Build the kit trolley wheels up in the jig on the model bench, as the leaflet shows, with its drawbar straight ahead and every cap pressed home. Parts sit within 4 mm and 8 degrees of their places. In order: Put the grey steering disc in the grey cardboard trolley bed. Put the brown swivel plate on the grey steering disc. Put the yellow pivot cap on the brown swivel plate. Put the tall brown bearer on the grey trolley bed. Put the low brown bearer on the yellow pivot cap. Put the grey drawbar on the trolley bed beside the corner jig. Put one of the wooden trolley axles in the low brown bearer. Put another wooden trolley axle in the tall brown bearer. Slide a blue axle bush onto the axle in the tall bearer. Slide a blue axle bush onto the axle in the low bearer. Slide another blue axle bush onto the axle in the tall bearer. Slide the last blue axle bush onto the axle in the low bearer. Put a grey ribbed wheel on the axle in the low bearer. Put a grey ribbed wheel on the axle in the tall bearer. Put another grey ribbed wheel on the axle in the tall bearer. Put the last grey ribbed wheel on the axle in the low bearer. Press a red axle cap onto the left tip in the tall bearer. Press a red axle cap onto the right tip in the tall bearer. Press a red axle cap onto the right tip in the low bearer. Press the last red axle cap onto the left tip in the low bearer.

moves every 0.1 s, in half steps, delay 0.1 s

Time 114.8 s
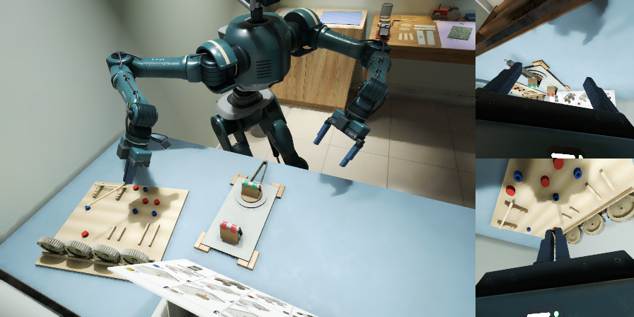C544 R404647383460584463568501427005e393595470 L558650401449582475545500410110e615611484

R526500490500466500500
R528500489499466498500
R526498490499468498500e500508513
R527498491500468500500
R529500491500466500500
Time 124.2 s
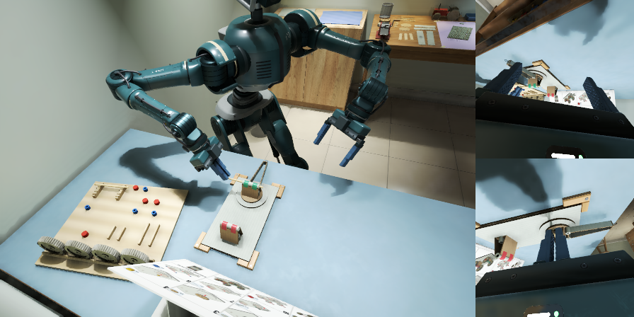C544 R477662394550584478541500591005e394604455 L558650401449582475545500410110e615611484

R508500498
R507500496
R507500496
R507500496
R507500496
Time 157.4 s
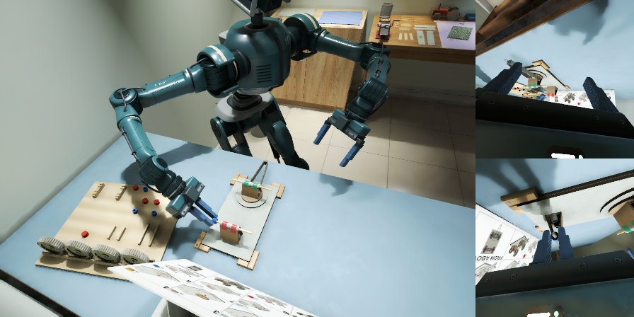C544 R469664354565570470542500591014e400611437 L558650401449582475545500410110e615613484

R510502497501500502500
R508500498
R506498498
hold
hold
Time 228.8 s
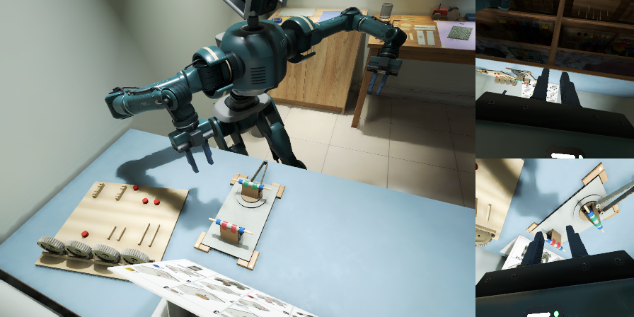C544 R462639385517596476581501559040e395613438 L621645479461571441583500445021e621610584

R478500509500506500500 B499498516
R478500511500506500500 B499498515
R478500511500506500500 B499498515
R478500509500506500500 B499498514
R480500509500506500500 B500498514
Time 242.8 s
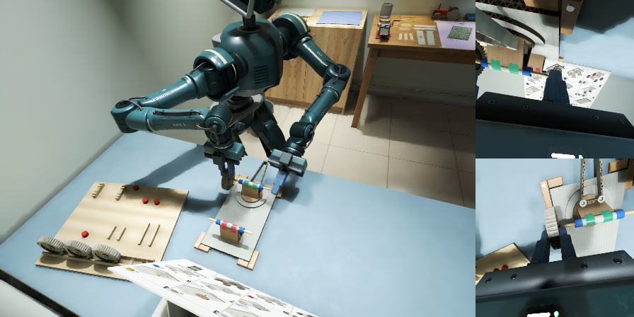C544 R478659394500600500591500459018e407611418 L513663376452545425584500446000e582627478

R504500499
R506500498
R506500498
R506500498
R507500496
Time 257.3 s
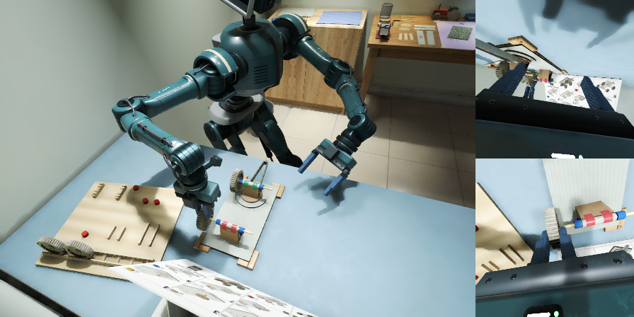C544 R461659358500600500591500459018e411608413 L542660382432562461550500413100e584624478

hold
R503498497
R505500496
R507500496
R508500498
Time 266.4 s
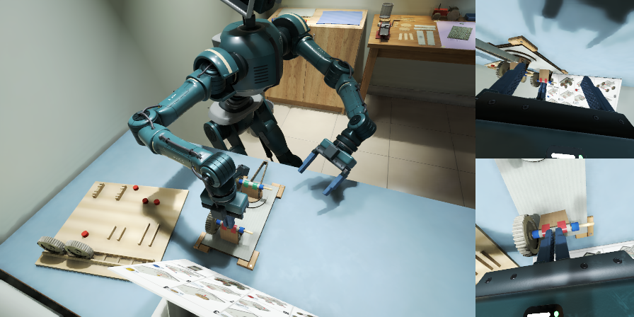C544 R479660350500600500591500459010e425611401 L542660382432562461550500413100e584624478

R499426503500498500504
R484436503503490501500
R465460503506480500503
R451482505508472499500
R444492510509466501503
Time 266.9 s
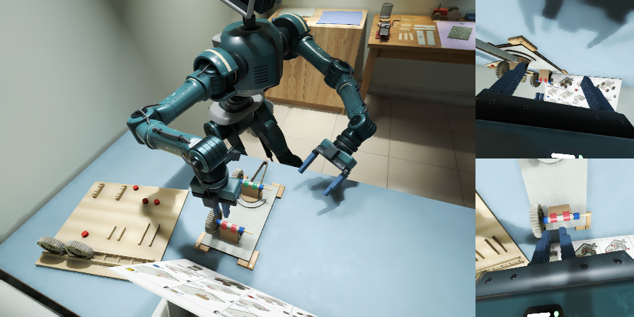C544 R473647350500600504596501471017e424610402 L542660382432562461550500413100e584624478

R442498510509464501500
R444500510511466501503
R444500508511466501500
R442498508509466501500
R442498508509466501500
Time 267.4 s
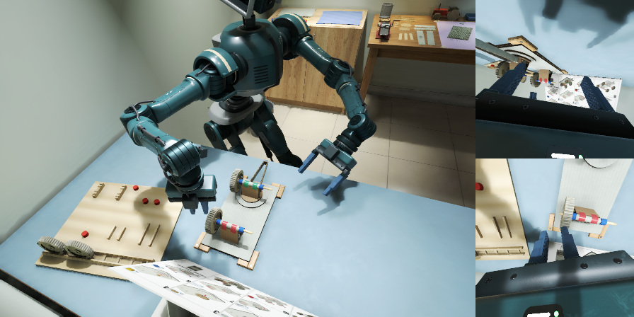C544 R458646353497599512600502503023e418609407 L542660382432562461550500413100e584624478

R442498508509466501505
R444498508511466501500
R444498508509466501503
R447498506509468501500
R452498507509472501500
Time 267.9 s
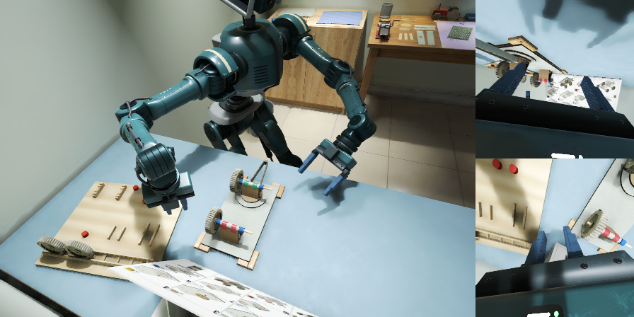C544 R443646355492598519594502533031e415608410 L542660382432562461550500413100e584624478

R453498505509472501503
R449498504507468502500e489486512
R442500502508466504500
R437506499509466508500
R437510493510468511500
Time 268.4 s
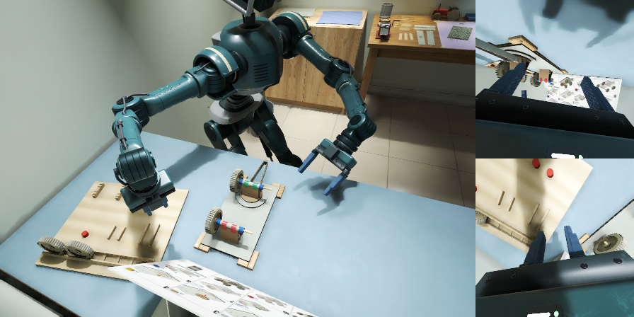C544 R428646355483596523581501559034e412605412 L542660382432562461550500413100e583623478

R438510490508468512500
R438508490508466512500e499490503
R436506491508466512500 Le504506501
R436508489508468512500e497492505
R436508489508468512500 Le502506499
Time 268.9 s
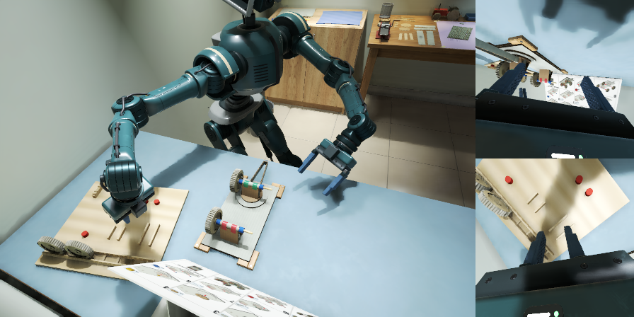C544 R412648353466591523560502580034e412606413 L542661382432562461550500413100e584624478

R436506489506468513500e495480510
R436508489508466512500
R438506489508466512500
R438510489508468512500
R436512485506470511500
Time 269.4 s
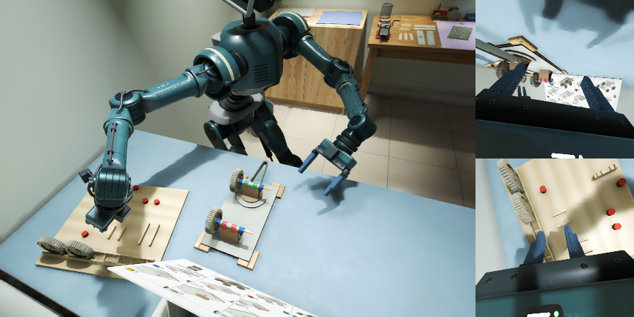C544 R395650349450585516533501594034e410602415 L542660382432562461550500413100e583624478

R436518478505474509500
R442524470504482507500
R449532460
R462532462
R474526471e527536472
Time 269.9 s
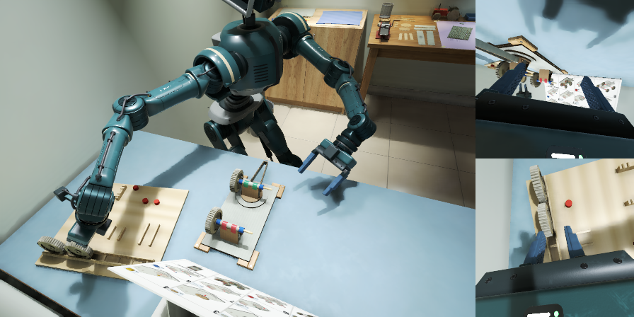C544 R381657341445582512520499598034e415606410 L542660382432562461550500413100e583624478

R484514484498498501500
R495506491
hold
hold
hold
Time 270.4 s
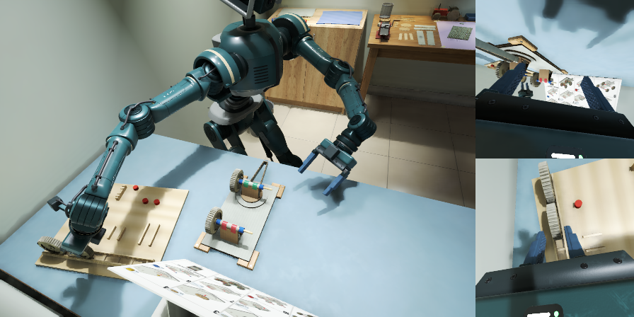C544 R379659339444582511519499598034e417610408 L542660382432562461550500413100e584624478

hold
R498500501500500500503
R496504501
R495508504500502500494
R495510504
R494510502
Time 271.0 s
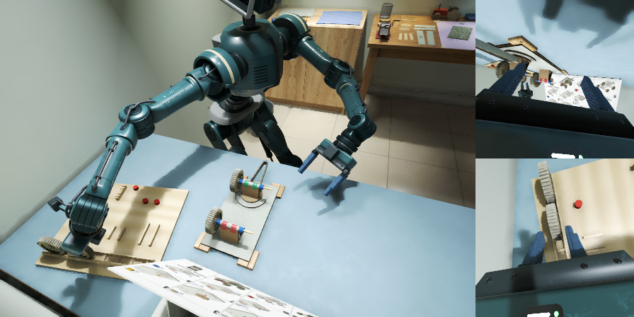C544 R378660340444582512520500598031e417610408 L542660382432562461550500413100e584624478

R492510502
R492510502
R492508502
R494508502
R494508502500500500503
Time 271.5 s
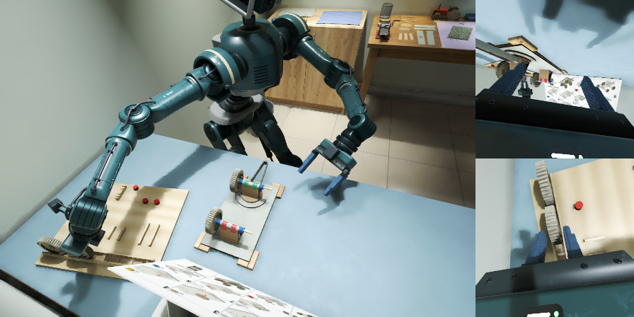C544 R376662340444582512520500598030e417610408 L542660382432562461550500413100e584624478

R492508502
R494508502500500500495
R496508501
hold
hold
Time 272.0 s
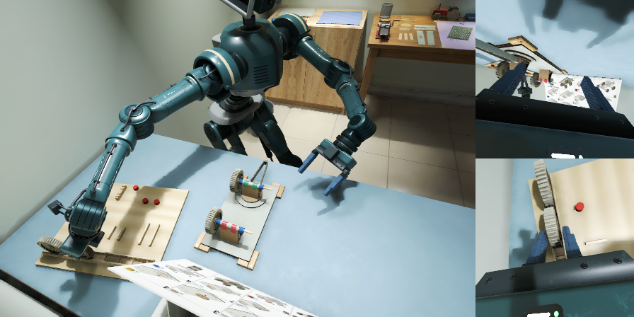C544 R375664341444582512520500598029e417610408 L542660382432562461550500413100e584624478

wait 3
R500500500500500500491
hold
R500500500500500500492
R500500500500500500492
hold
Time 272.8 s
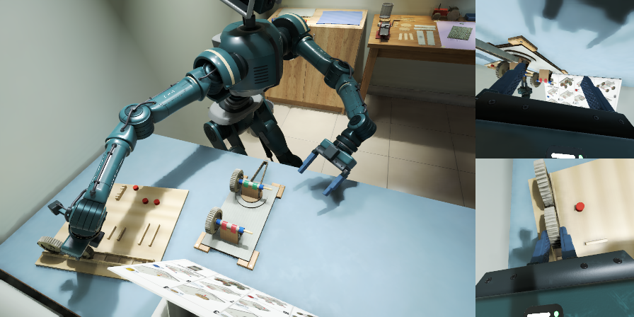C544 R375664340444582512520500598018e417610408 L542660382432562461550500413100e584624478

R500500500500500500492
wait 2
R502482499
R504464501
R514448504499504496500
R527446506496510495500
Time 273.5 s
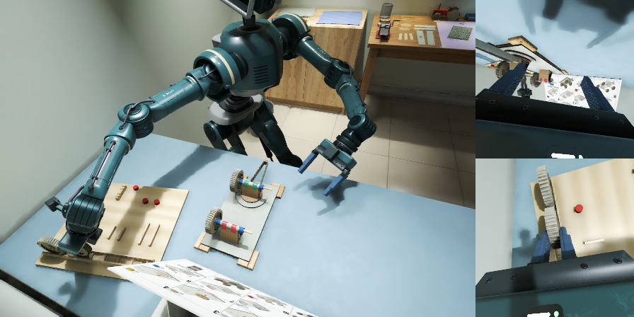C544 R376658341445583512521500598018e416608409 L542660382432562461550500413100e584624478

R542456514495520491500
R556470524494528489500
R565478527494532487500
R569478526493534485500
R569478524494534483500
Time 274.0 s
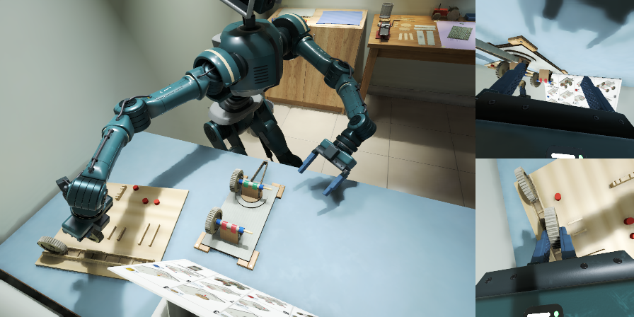C544 R391649346457589518544502590018e414606411 L542660382432562461550500413100e584624478

R569480524494534483500
R571480524493534485500
R571480524491534486500
R569480520492534488500
R567482512491534492500e497484505
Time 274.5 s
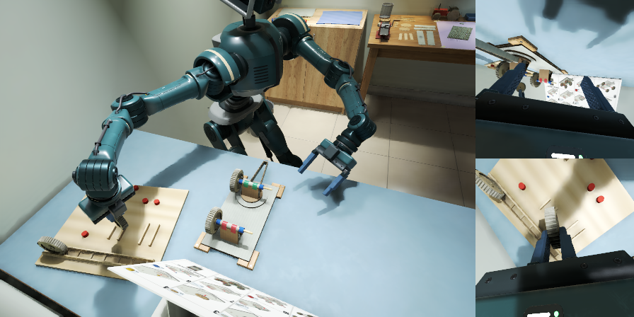C544 R408643352475594522569501572018e412604414 L542660382432562461550500413100e584624478

R569482505489534493500
R567484506490534495500e501484502
R567484506490534495500
R567484506490536495500
R567482506489534493500
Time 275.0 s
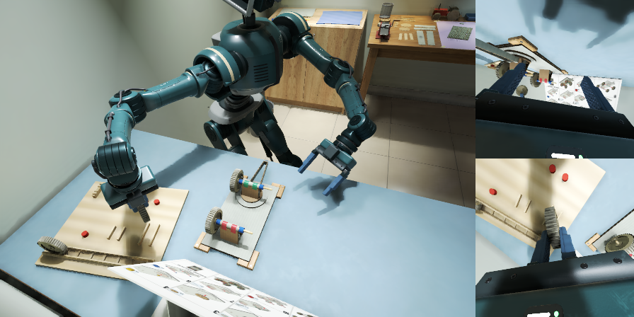C544 R426639354486597519588504547018e412602414 L542660382432562461550500413100e583623478

R565480506489534493500
R566480504490534495500e504492499
R566482504490534495500 Le503506501
R566484504490534495500e506488498
R564484503488536495500e504480501
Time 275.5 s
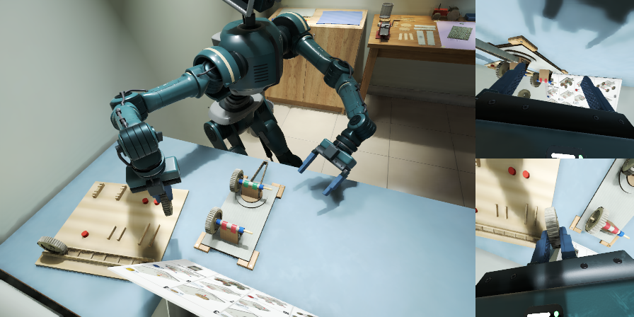C544 R444634355495599512598502518018e413602412 L542661382432562461550500413100e583624478

R564482503488536495500e506478498
R565484500490532495500e510494491
R557488494492526496500e516498484
R548500491495520497500e518488486
R542504487497516499500
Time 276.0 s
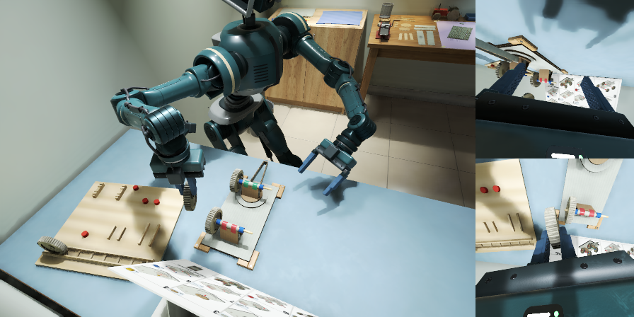C544 R459631355500600504600500491018e416598410 L542661382432562461550500413100e584625478

R543500484497516499500e523438495
R557502482497520499500e537420492
R577506473496528501500
R595508467494532502500
R600512464494532500500
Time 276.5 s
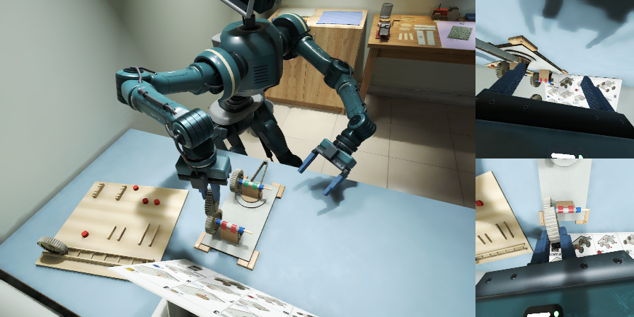C544 R477632349499600502595501470018e429579406 L542660382432562461550500413100e583624478

R593524464495526497500
R585546464497514499500
R574562468
R566570470
R543568478
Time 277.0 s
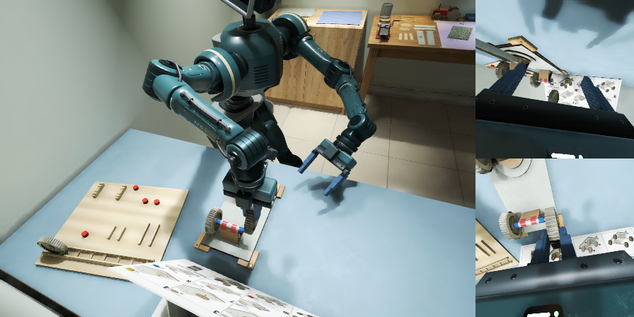C544 R499645341500600501591500459018e451577397 L542660382432562461550500413100e584624478

R513566489
R494556500
R489542504
R492524502
R496510499
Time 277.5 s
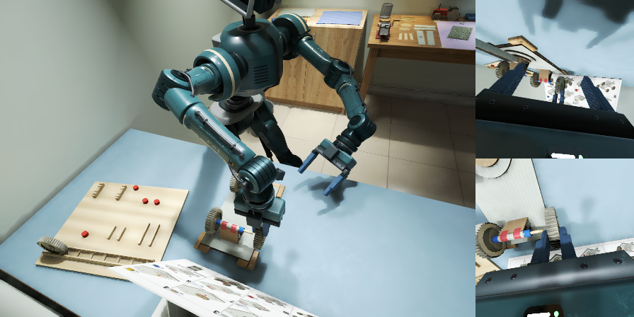C544 R500657341500600500591500459018e453581395 L542660382432562461550500413100e584624478

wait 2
R500500500
hold
R498500501500502500500
R494500502
R492502501
R490502501
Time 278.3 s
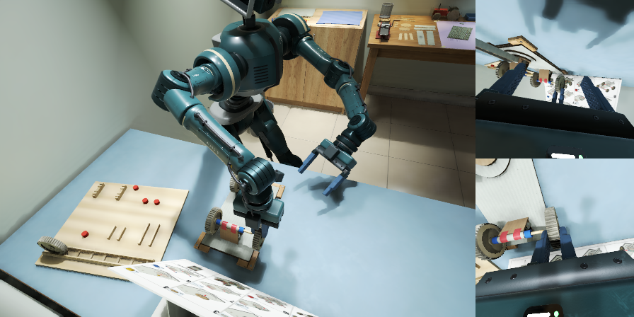C544 R499658341500600500591500458018e452581395 L542660382432562461550500413100e584624478

R490502501
R492500502
R496500501
R498500501
R498502501
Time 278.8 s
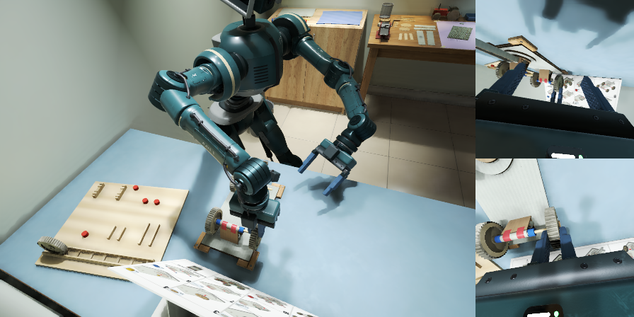C544 R497658341500600500591500458018e450581396 L542660382432562461550500413100e584624478

hold
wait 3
R501498502
R499498503
hold
R496500501
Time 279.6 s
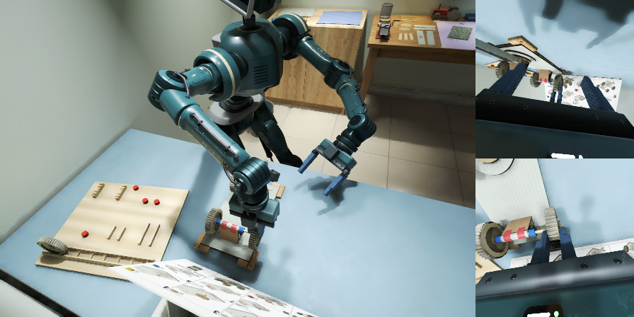C544 R497658341500600500591500458018e450581396 L542660382432562461550500413100e584624478

hold
R496500501
R496500501
R494500502
R494498502
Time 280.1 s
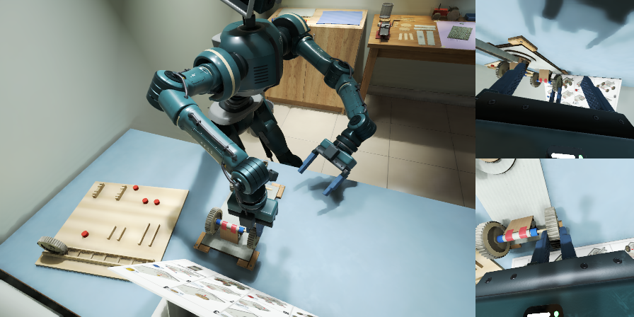C544 R496658342500600500591500458018e449581396 L542660382432562461550500413100e584624478

R495498504
R495500504
hold
hold
hold
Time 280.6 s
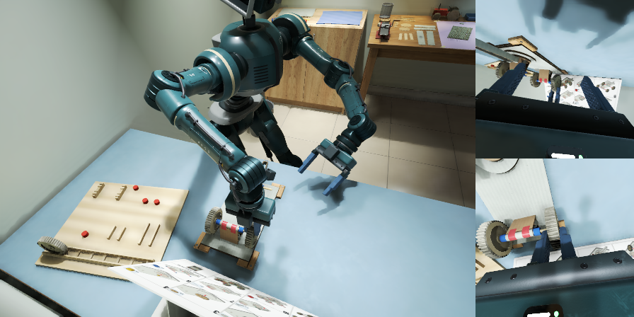C544 R495658342500600500591500458018e447581396 L542660382432562461550500413100e584624478

hold
hold
hold
R498502501503498501500
hold
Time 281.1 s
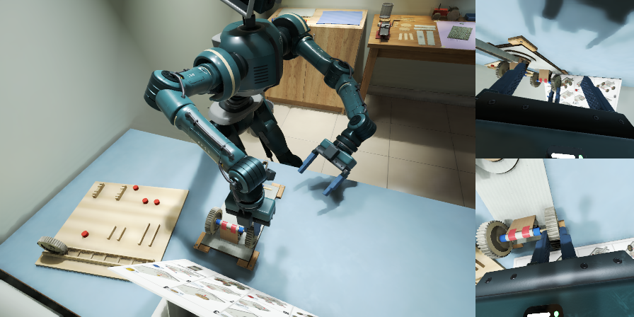C544 R495658342500600500591500458018e448582396 L542660382432562461550500413100e584624478

R496502501
R497500503
R495500504
R492500502
R490500503
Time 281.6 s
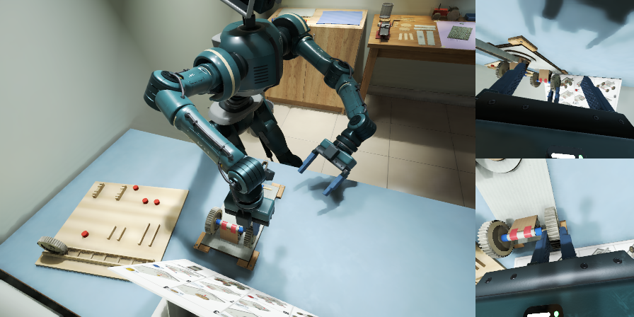C544 R494658343500600501591501459018e447582397 L542660382432562461550500413100e584624478

R490500503
R491500505
R489500506
R489500506
R490500503
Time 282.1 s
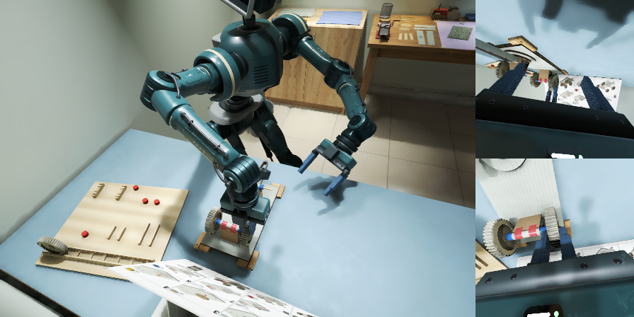C544 R491658344500600501591501459018e443582398 L542660382432562461550500413100e584624478

R494500502
hold
hold
hold
R500500500500500500514
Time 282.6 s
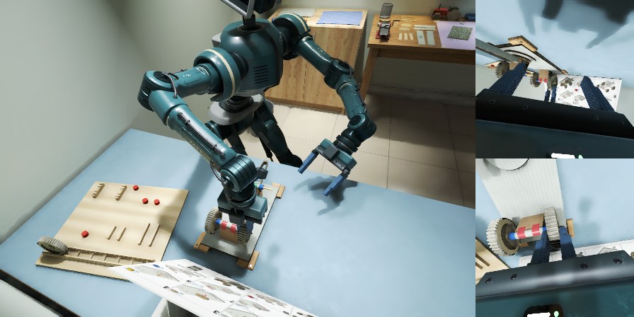C544 R490658344500600501591501459018e443582398 L542660382432562461550500413100e584624478

R500500500500500500512
hold
hold
hold
hold
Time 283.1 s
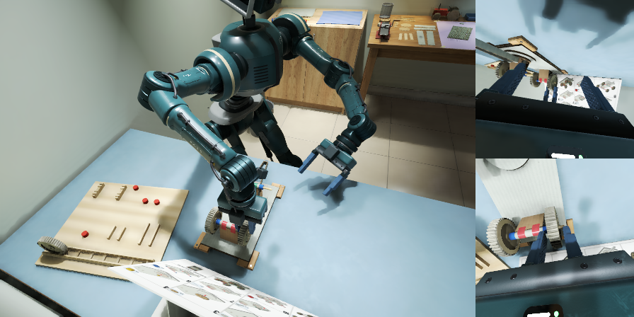C544 R490658344500600501591501459030e443582398 L542660382432562461550500413100e584624478

R500482500
R500462500498500501504
R497442503498498501500
R484436509500494500500
R452452522502484499500
